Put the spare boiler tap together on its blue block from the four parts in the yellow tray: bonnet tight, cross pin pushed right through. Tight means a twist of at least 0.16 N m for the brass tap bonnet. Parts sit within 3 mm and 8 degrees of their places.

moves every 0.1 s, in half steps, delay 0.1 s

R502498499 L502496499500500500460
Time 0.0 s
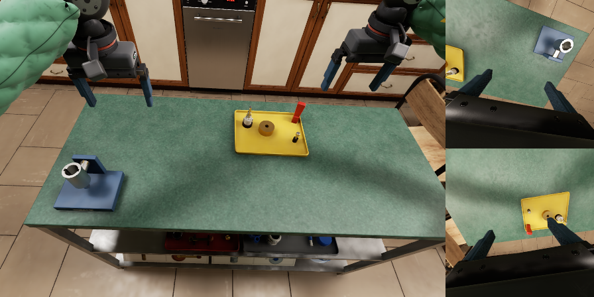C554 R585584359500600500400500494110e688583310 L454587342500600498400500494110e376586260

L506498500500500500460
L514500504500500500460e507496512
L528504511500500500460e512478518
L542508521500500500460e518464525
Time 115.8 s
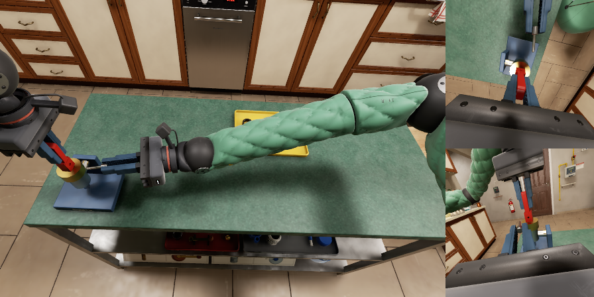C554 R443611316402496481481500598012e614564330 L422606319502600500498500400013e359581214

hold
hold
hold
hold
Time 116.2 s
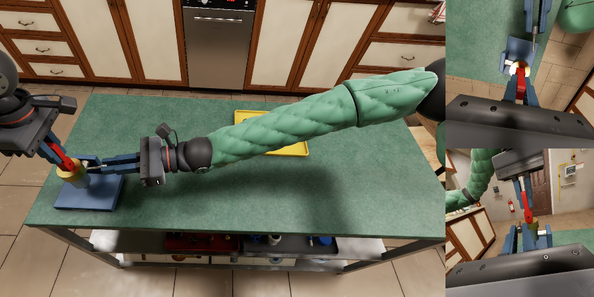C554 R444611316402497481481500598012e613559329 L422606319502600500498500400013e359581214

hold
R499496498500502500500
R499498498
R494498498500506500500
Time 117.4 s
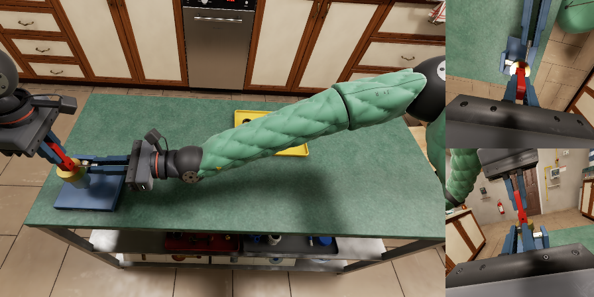C554 R437612318400499497497500600012e606557328 L422606319502600500498500400013e359581214

R490500499500510500500
R494500500500508500500
R496498501
R500496500501502498500
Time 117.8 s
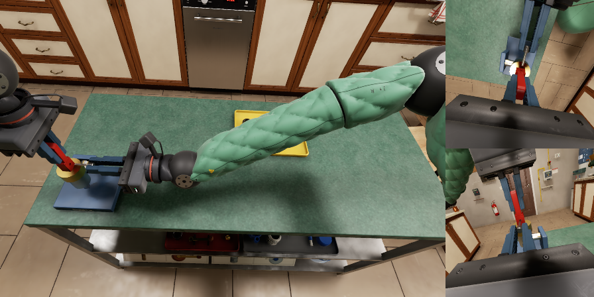C554 R435613318400499503503500600012e602554327 L422606319502600500498500400013e359581214

R502496499
hold
R501498496
hold
hold
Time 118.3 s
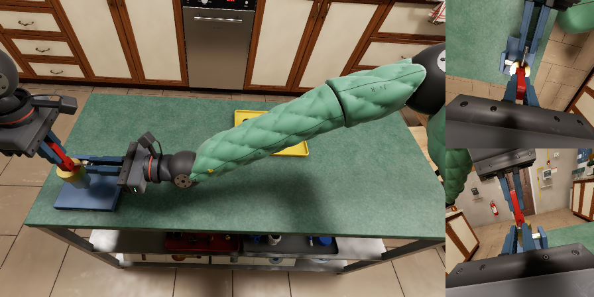C554 R435613318400500503503500600012e601553327 L422606319502600500498500400013e359581214

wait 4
R501498498
R498498499
R496498499
R494496498
R492496498
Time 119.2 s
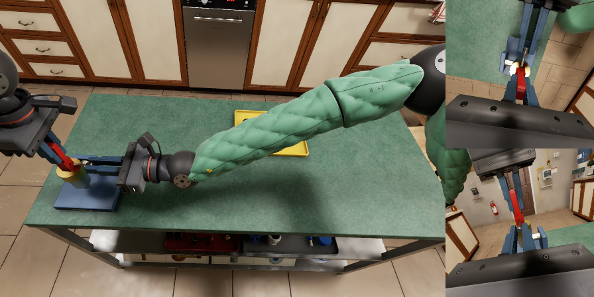C554 R433613318400500503503500600012e600553327 L422606319502600500498500400013e359581214

R492496498
R495498497
R497496497
R495496497
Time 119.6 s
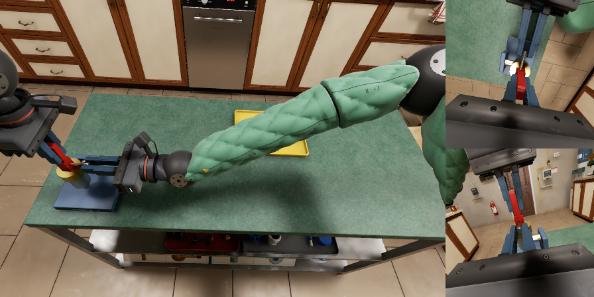C554 R432613318400500503503500600012e599554327 L422606319502600500498500400013e359581214

R495496497
R495498497
R496496499
hold
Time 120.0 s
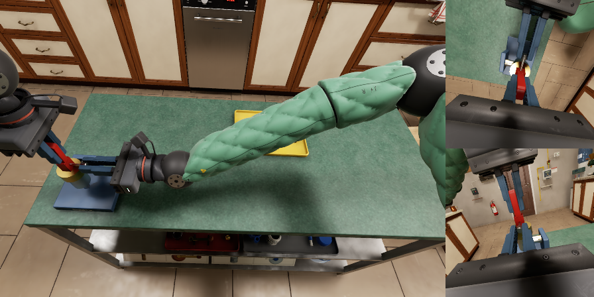C554 R430613318400500503503500600012e598554327 L422606319502600500498500400013e359581214

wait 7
R501496496
R499496496
R497496497
R496496499
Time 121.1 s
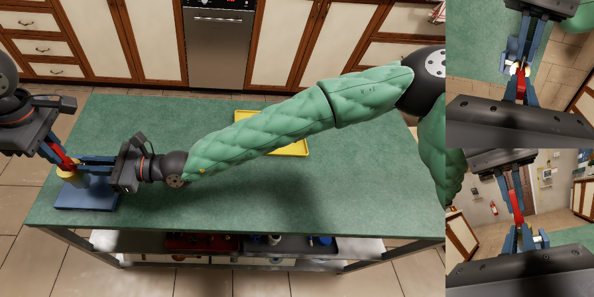C554 R430613318400500503503500600012e597554327 L422606319502600500498500400013e359581214

R494498498
R495496497
R495496497
R494496498
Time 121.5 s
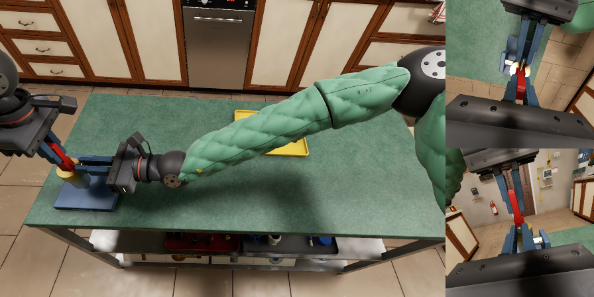C554 R428613318400500503503500600012e596554326 L422606319502600500498500400013e359581214

R494496498
R494496498
R497496497
R497496497
